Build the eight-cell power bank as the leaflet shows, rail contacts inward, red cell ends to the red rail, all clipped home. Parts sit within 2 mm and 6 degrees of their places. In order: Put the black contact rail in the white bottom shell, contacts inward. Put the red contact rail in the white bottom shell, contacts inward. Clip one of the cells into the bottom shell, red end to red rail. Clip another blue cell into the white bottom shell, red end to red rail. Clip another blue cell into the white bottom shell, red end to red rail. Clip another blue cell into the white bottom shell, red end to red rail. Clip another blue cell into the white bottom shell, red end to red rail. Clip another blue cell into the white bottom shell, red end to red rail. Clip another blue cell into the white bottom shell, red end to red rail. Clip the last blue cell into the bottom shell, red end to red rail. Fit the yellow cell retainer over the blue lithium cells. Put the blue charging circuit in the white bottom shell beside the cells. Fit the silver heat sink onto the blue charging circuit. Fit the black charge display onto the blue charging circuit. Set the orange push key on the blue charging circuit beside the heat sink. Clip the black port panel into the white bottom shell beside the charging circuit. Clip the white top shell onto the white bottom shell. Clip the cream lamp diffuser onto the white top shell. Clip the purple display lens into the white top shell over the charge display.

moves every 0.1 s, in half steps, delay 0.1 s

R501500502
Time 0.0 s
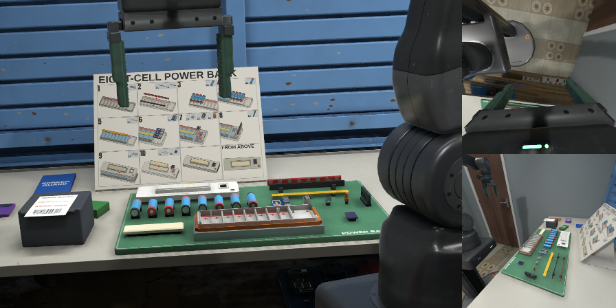C515 R484532432500600500404500470110e573452446

R504504512500498500500
R509510526500494500460
R517518550500488500460
R524528572500484500460
R529534588500480500460
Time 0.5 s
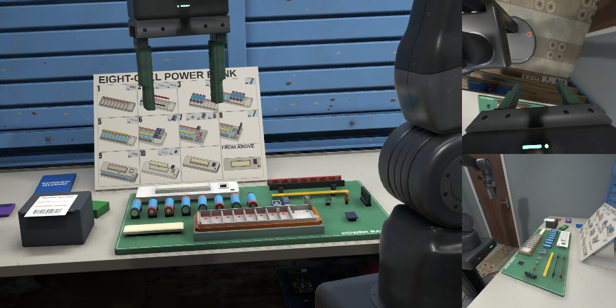C515 R487536440500600500407500464063e575452446

R531538594500478500460
R533538596500478500479
R533538596501478502500
R531538597503476500500
R531538597503476500500
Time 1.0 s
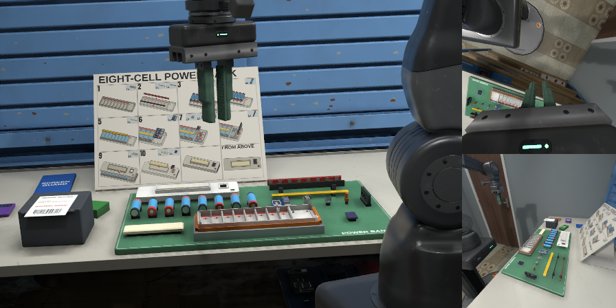C515 R496546466499600499416499445014e578452443

R531538597502478499500
R532538599502478499500
R532540599503476500500
R533540596503476500500
R533538596502478499500
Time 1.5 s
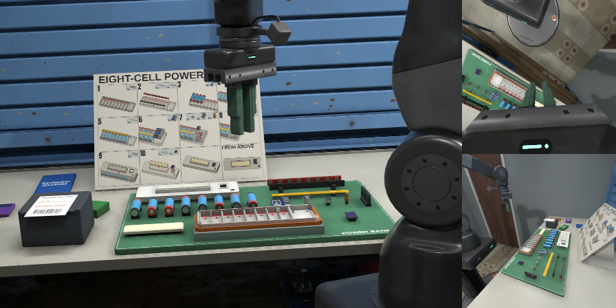C515 R505557492499600499431499428014e568452442

R531538597502478499500
R531540597503476500500
R532538599503476500500
R532538599502478499500
R531540597502478499500
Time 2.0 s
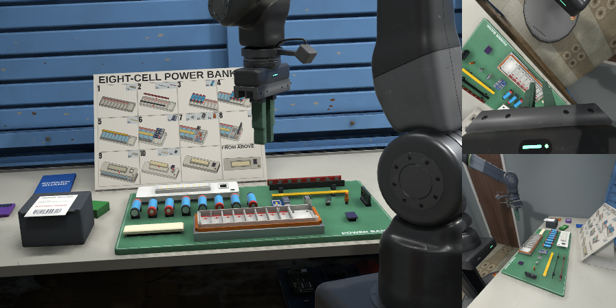C515 R514568519499600499448499415014e554453455

R531540597503476500500
R533538596503476500500
R533538596502478499500
R531538597502478499500
R531538597502478499500
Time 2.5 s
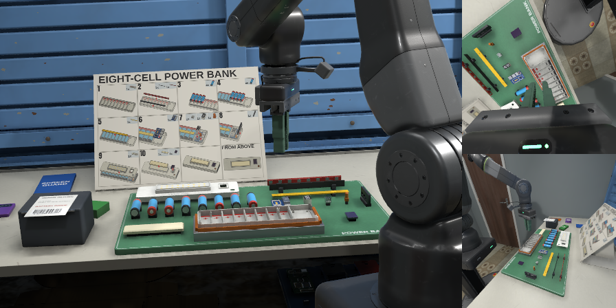C515 R523580548500600499470499405014e544461481

R533540596502478499500
R531542594503476500500
R530542593503476500500
R530544593502478499500
R529548591502478499500
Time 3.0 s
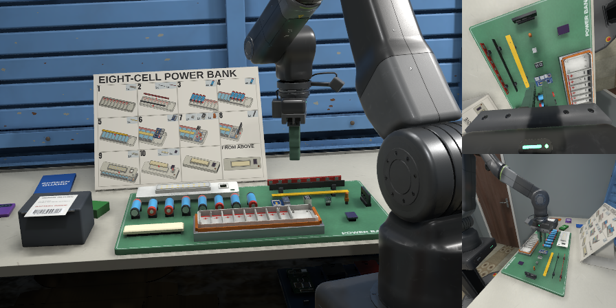C515 R531590572500600499489499401014e542471500

R528552587503480500500
R526554578501482502500
R520550560501486502500
R512544536502492499500
R504528515502496499500
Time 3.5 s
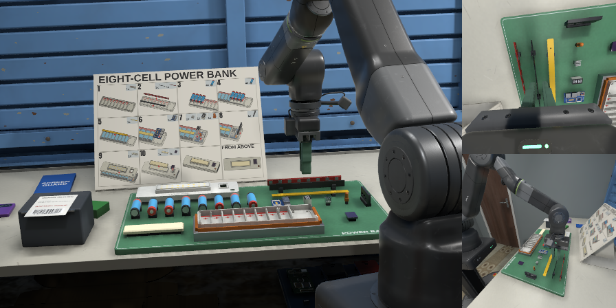C515 R538605592500600499506499400014e543487520

hold
hold
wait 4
R500498497
hold
hold
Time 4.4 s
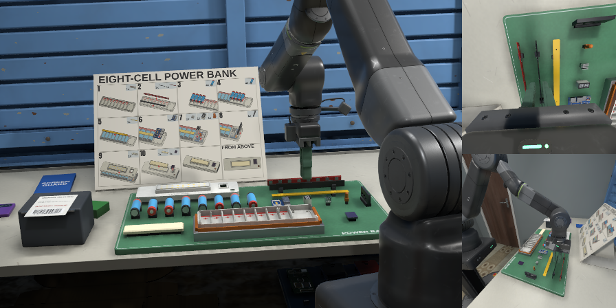C515 R539607593500600500507500400014e542489522

R502504496503500500500
R505512494
R504514495503498500500
R502514499
R500510500
hold
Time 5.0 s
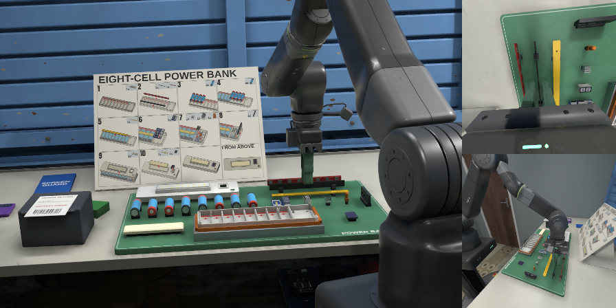C515 R539611593500600501508501400014e542490523

R500498497
R500498497500502500486
hold
R500498497500500500500
R500498497
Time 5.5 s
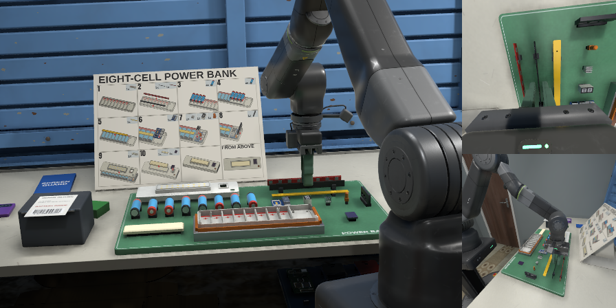C515 R539611593500600501507501400003e542490523

hold
hold
hold
hold
R500482497
R497464492
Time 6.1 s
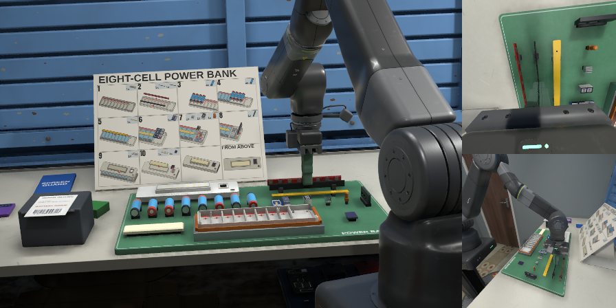C515 R539611593500600501507501400001e542490523

R483456468
R470458440
R458472419500500497500
R453490408
R450500405499500498500
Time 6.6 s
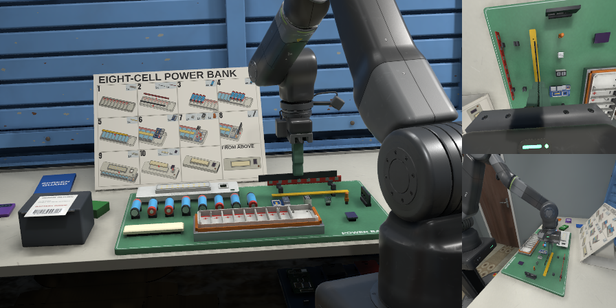C515 R531602578501600502507502400001e540480512

R451500406
R452498403499500498500
R452498403
R450498405
R451498406497500500500
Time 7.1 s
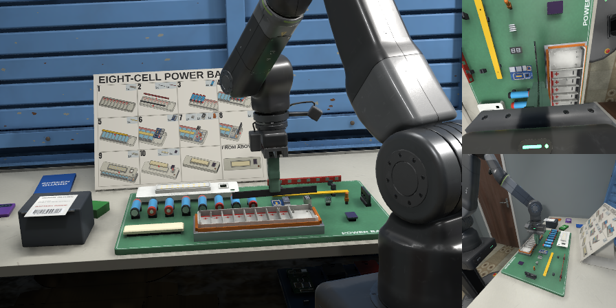C515 R517602552502600501507501400001e533472497

R455498408
R459500416499500498500
R468502434
R479506456
R491504479
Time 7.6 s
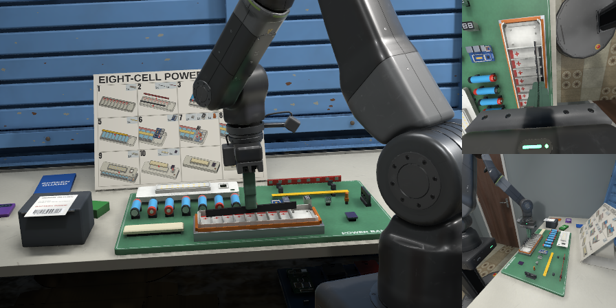C515 R505603530504600501507501400001e526467483

R498500494
hold
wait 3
R503500500
hold
hold
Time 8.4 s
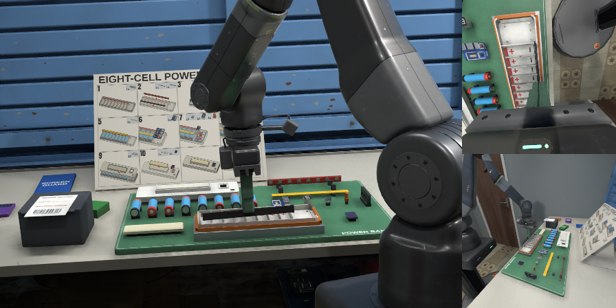C515 R505603529503600500507500400001e526467483

R502498499
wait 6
R502504499
R500510500
R500508497
R499504496
R499502496
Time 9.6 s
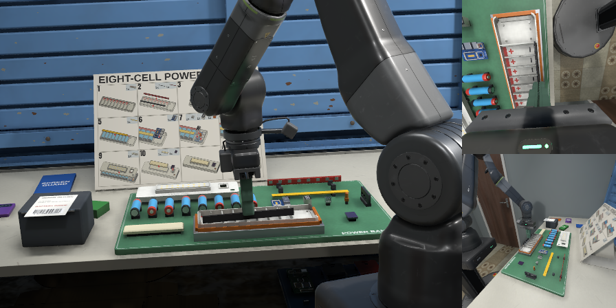C515 R505605529503600500507500400001e525468484

R499504498
R500506500500500503500
R502508499
R503508498501500504500
R504508499501500504500
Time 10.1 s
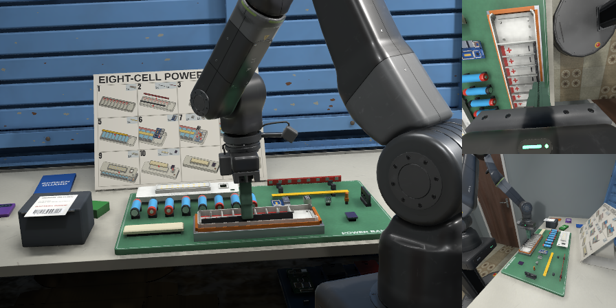C515 R504606529502600500507500400001e524469485

R504506499500500503500
R502502499
hold
hold
R502498499500500500511
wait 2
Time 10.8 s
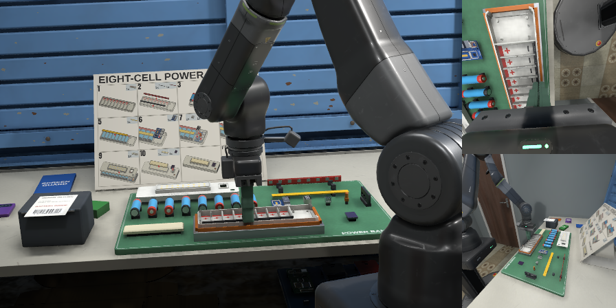C515 R505608529500600500507500400001e524469486

hold
hold
hold
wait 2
R504486505
R508474514
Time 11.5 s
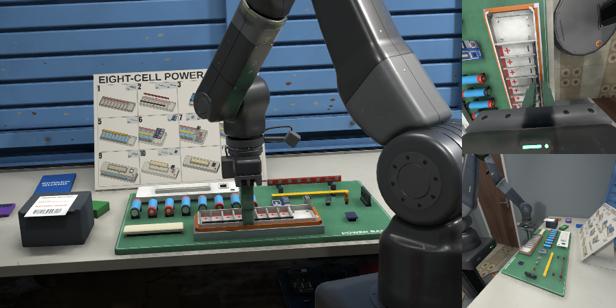C515 R505607530500600500507500400012e525469485

R519478538
R532490566
R541498584
R543500590
R542500591
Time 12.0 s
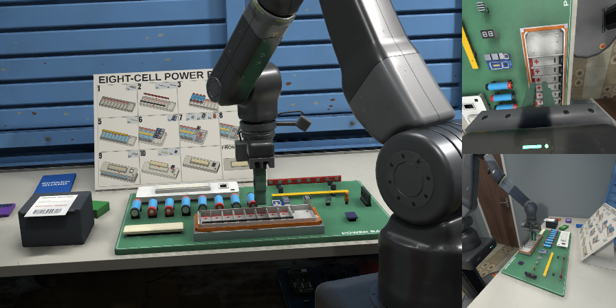C515 R512604545500600500507500400012e529470492

R542498591
R543498590
R543498590
R543500590
R543500590
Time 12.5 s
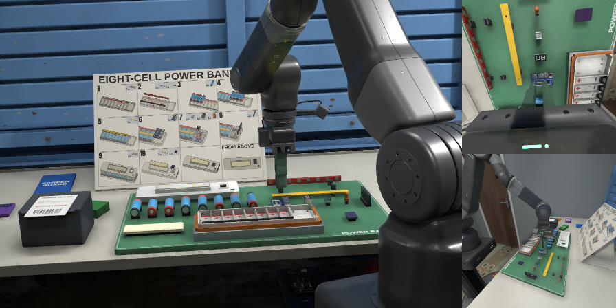C515 R524604571500600500507500400012e535477506

R542498591
R542498591
R541500587
R538504577
R526516551
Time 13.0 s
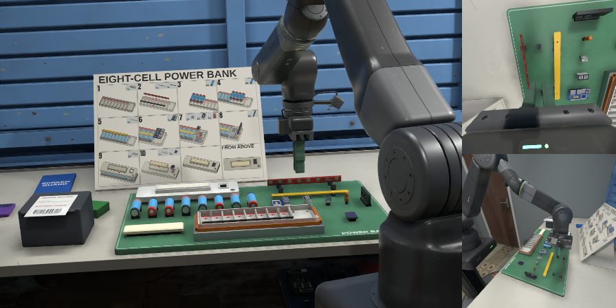C515 R537604598500600500507500400012e542491523

R511524524
R503516508
hold
hold
hold
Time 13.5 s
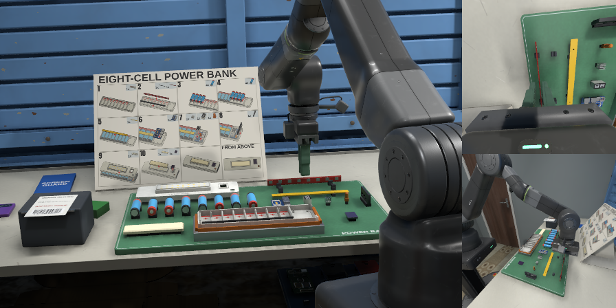C515 R539608602500600500507500400012e542495527

hold
hold
hold
R498498497
hold
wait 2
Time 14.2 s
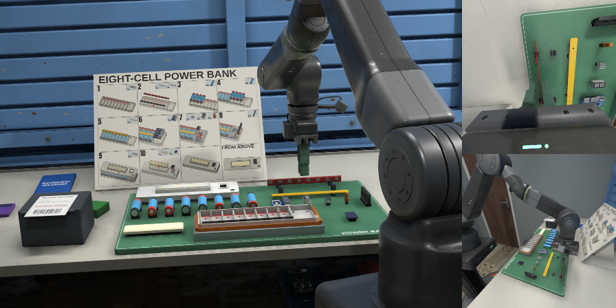C515 R538608602500600500507500400012e542495526

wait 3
R503504498503500500500
R503510498506498501500
R503512498
R500512497
R499508498
hold
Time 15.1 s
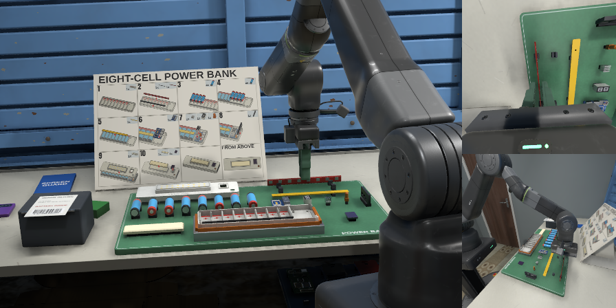C515 R539611601500600502508502400012e542495527

hold
R502498499501500502488
hold
hold
hold
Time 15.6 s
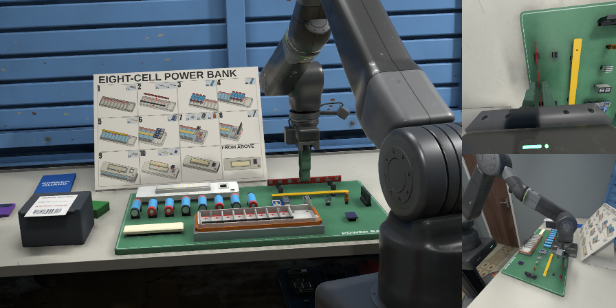C515 R539611601499600503508503400002e542495527

hold
hold
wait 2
R499484496
R496470491
R484460472499500498500
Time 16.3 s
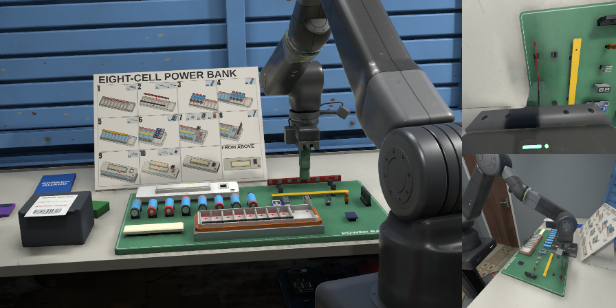C515 R538610601499600503508503400001e543494526

R471460449
R460470430
R451486419499500498500
R449494416
R450496415499500498500
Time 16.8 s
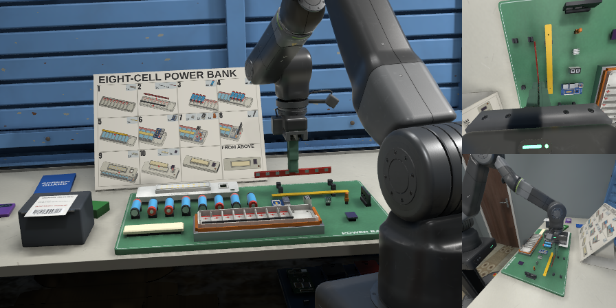C515 R529602587500600502508502400001e538484515

R450498415499500498500
R449500413499500498500
R449500413
R450498415499500498500
R454498419
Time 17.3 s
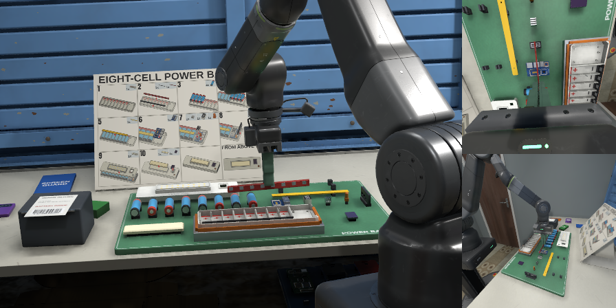C515 R515602563502600502508502400001e531475501

R457500427497500500500
R468504444
R479504463
R491502482
hold
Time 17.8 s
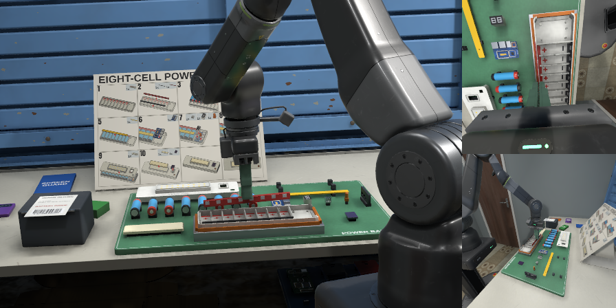C515 R504603546503600501508500400001e525472492

hold
hold
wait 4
R502504499
R502510499
R501508502
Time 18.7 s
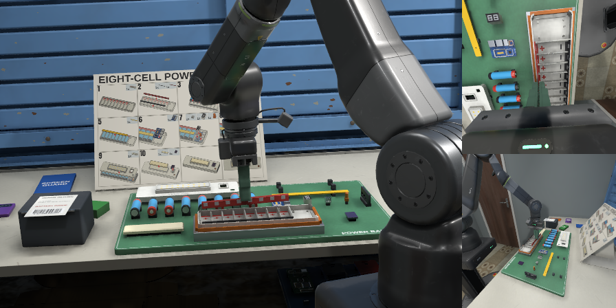C515 R504603546503600500508500400001e525472492

R501504502
R500502500
R499504498
R499506498
R502506499500500503500
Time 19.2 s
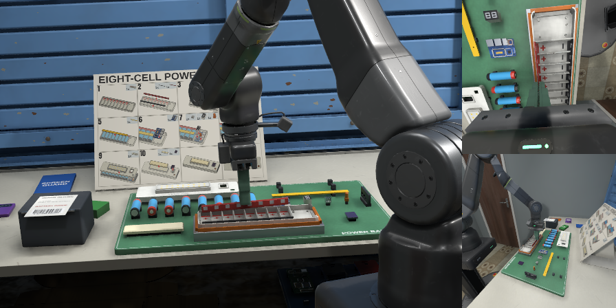C515 R503605546503600500508500400001e524474494

R503508498499500506500
R503510498
hold
R502500499501500502500
hold
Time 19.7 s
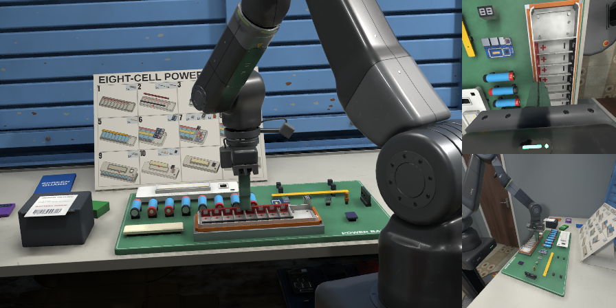C515 R504608546500600500508500400001e524475495

hold
hold
R502498499500500500511
hold
hold
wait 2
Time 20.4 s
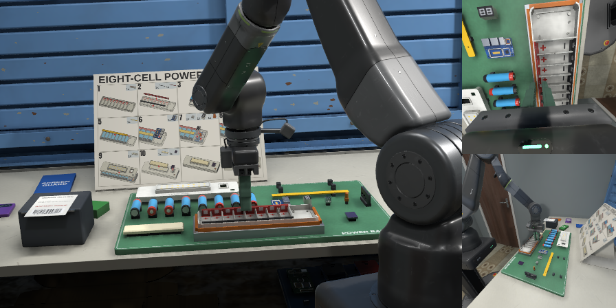C515 R504608546500600500507500400012e524474495

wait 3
R497484500
R488470501500500500540
R457472510500500500540
R426484521500500500540
R405494527500500500540
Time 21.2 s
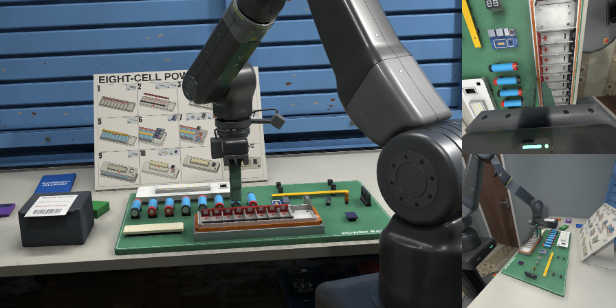C515 R497603548500600500507500400020e524474493

R399498529500500500540
R398500527500500500521
R398500527
R397498530
R399498529
